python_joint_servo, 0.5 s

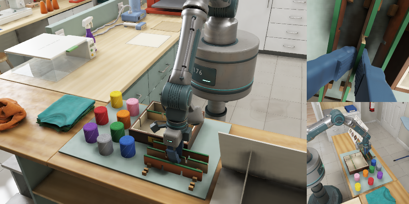R joints -22 63 78 0 39 -88, 636 240 34, 0 0 -100, -94 -34 0, 4. Torso joints 355. Base. Camera 1172 685 703, -59 -60 -53, -70 72 -4
arm.servo_j([-0.378, 1.099, 1.357, -0.002, 0.683, -1.534])
arm.gripper.move(0.004)
torso.move(0.355)
base.move(0.000, 0.000, 0.000)

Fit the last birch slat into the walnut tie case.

arm.servo_j([-0.378, 1.070, 1.373, -0.002, 0.697, -1.534])
arm.gripper.move(0.000)
